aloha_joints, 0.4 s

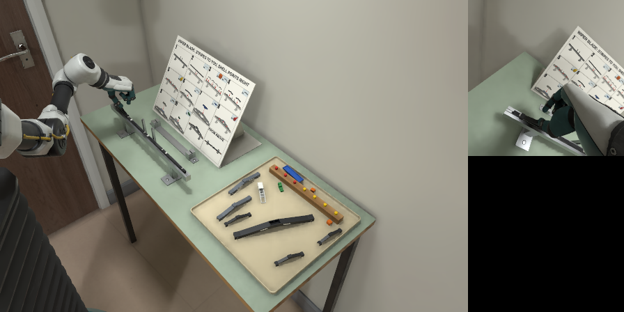R joints 40 -2 51 -36 -70 65, 630 -297 113, 6 -2 -100, 54 -84 5, 5, tips 15 32 124, 15 62 126, 7 43 74, -10 41 66, -22 39 59. Torso joints 451. Base. Camera -538 -566 916, 73 -7 -68, -10 -99 0
[0.700, -0.039, 0.898, -0.634, -1.227, 1.135, 0.05, 0.015, 0.032, 0.124, 0.015, 0.062, 0.126, 0.007, 0.043, 0.074, -0.010, 0.041, 0.066, -0.022, 0.039, 0.059, 0.451, 0.000, 0.000, 0.000]

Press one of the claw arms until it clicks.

[0.680, -0.015, 1.003, -0.592, -1.337, 1.126, 0.06, 0.015, 0.032, 0.124, 0.016, 0.062, 0.126, 0.007, 0.043, 0.074, -0.010, 0.041, 0.066, -0.021, 0.039, 0.059, 0.451, 0.000, 0.000, 0.001]
